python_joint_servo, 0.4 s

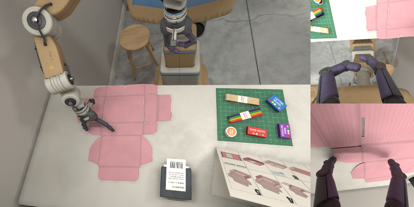R joints 79 41 -113 63 -35 2 27, 540 -387 823, 37 11 -92, -1 99 12, 126, tips 0 -74 146, 0 74 146. L joints 125 -9 -97 99 -72 32 -69, 284 -4 1089, 0 0 -100, 0 -100 0, 0, tips 0 0 146, 0 -11 108. Torso joints 553. Base. Camera 659 20 1573, -33 -16 -93, -8 99 -15
right.servo_j([1.379, 0.722, -1.978, 1.096, -0.618, 0.031, 0.474])
right.gripper.move(0.126)
right.move_thumb(0.000, -0.074, 0.146)
right.move_index(0.000, 0.074, 0.146)
left.servo_j([2.185, -0.157, -1.692, 1.720, -1.250, 0.553, -1.210])
left.gripper.move(0.000)
left.move_thumb(0.000, 0.000, 0.146)
left.move_index(0.000, -0.011, 0.108)
torso.move(0.553)
base.move(0.000, 0.000, 0.000)

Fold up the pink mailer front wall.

right.servo_j([1.378, 0.733, -1.956, 1.210, -0.636, -0.056, 0.525])
right.move_thumb(0.000, -0.073, 0.147)
right.move_index(0.000, 0.074, 0.147)
left.servo_j([2.185, -0.158, -1.692, 1.719, -1.250, 0.553, -1.211])
left.move_index(0.000, -0.011, 0.109)
